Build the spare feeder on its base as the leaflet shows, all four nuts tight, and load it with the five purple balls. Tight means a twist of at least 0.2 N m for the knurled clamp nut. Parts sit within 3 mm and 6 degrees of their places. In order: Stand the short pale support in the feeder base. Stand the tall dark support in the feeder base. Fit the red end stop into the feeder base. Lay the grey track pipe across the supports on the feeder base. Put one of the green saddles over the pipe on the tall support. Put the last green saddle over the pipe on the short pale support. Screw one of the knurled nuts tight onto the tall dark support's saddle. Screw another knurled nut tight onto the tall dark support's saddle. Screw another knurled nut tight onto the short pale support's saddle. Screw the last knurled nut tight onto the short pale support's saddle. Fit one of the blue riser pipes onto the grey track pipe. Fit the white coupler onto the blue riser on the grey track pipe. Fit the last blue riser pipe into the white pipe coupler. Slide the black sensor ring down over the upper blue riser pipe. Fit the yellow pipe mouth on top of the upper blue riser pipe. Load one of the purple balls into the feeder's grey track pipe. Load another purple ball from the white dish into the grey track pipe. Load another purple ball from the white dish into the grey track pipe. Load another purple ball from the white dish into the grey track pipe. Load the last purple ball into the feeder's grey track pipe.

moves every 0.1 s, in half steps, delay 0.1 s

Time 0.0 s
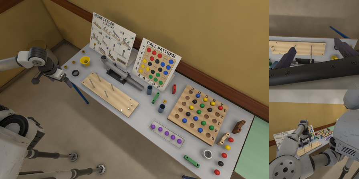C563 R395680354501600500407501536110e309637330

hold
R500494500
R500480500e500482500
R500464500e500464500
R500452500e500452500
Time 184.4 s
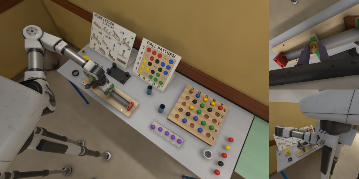C563 R448723363500600500443500582025e370635398

R500500497500596500500
R501500498500574500500
R501500498500550500500
R500500500500532500512
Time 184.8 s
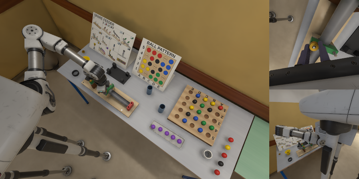C563 R448723363500600500506500600025e371633398

R500500500500518500500
R500500500500510500500
hold
hold
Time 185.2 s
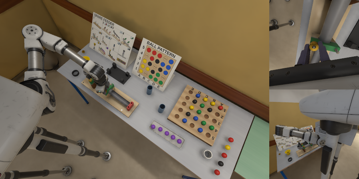C563 R448723363500600500516500599037e371633398

hold
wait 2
R500500500500474500500
R500500500500448500500
R500500500500420500500
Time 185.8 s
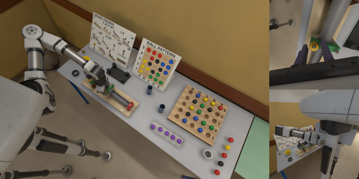C563 R448723363500600500509500600037e371633398

R500500500500402500500
R500500500500392500500
R500500500500390500500
R500500500500388500500
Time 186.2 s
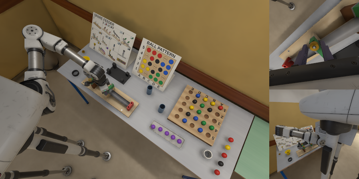C563 R448723363500600500438500578037e371634398

R500500500500388500500
R500500500500390500500
R500500500500390500500
R501500498500390500500e495512503
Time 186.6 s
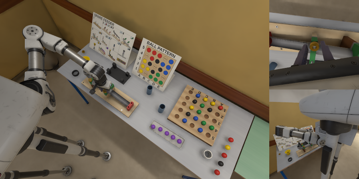C563 R448723363500600500402500519037e370634398

R501500498500390500500
R500500500500390500500
R499500502500388500500
R500500500501388498500
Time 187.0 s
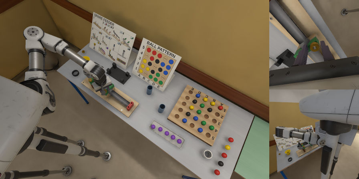C563 R448723363500600500424500435037e370637398

R500500500501390498500
R498500499500390500500
R500500500500390500500
R500500500500390500500
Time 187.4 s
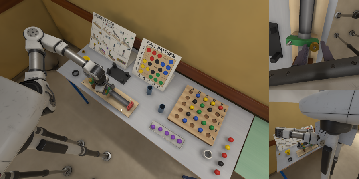C563 R448723363500600500494500400037e369637398

R500500500500388500500
R500500500500388500500
R500500500500392500500
R500500500500410500500
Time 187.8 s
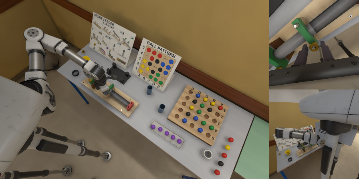C563 R448723363500600500567500426037e369639398

R500500500500432500464
R500500500500460500500
R500500500500482500500
hold
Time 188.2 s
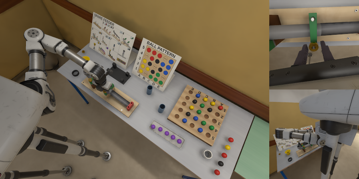C563 R448723363500600500591500460037e369639398

hold
hold
hold
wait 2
R501500498501526498500
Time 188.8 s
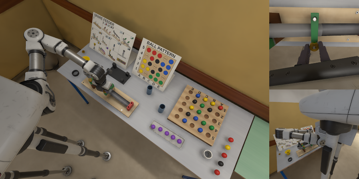C563 R448723363500600500592500462025e369639398

R501500498501556498500
R501500498500584500500
R501500498500604500500
R501500498500614500500
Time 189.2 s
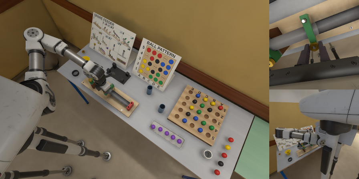C563 R448723363500600500567500426025e369638398

R501500498500616500500
R501500498500616500500e503500500
R501500498499616502500
R501500498500616500500
